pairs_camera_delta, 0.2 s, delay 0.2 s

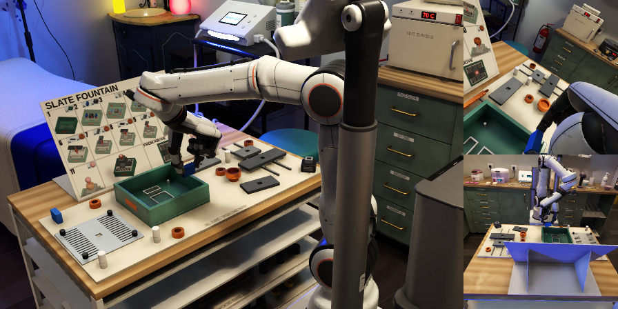R -114 28 1372, -9 85 52, 68 -33 65, 20, tips 22 38 176, 21 94 178, 9 64 89, -14 61 79, -31 59 72. Base. Camera 740, -5 -90 -43

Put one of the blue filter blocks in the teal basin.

position x=-43 y=+65 z=-4 rotation rx=+0.1 ry=+5.1 rz=+4.9 grip=-15 thumb thumb_x=+1 thumb_y=+12 thumb_z=-3 index index_x=+2 index_y=-12 index_z=-3 middle middle_x=+0 middle_y=+0 middle_z=+0 ring ring_x=-1 ring_y=+0 ring_z=+0 little little_x=+1 little_y=+0 little_z=+0 | base forward=+0 left=+0 turn_left=+0.0
